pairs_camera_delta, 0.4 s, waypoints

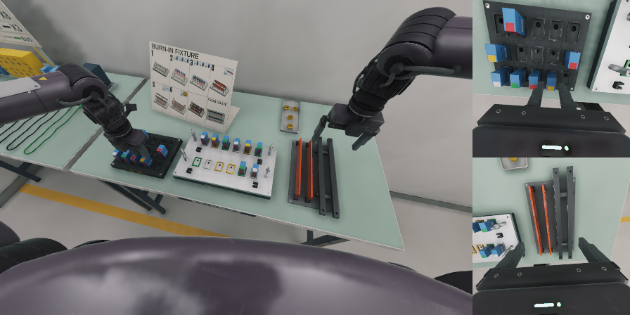R 302 -47 513, 0 54 84, 97 20 -12, 110. L -351 -14 619, 0 54 84, 97 19 -12, 31. Base. Camera 605, 0 -54 -84

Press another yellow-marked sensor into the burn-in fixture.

R: position x=+0 y=+0 z=+0 | L: position x=+0 y=+1 z=+2 rotation rx=+0.1 ry=+0.0 rz=+0.0
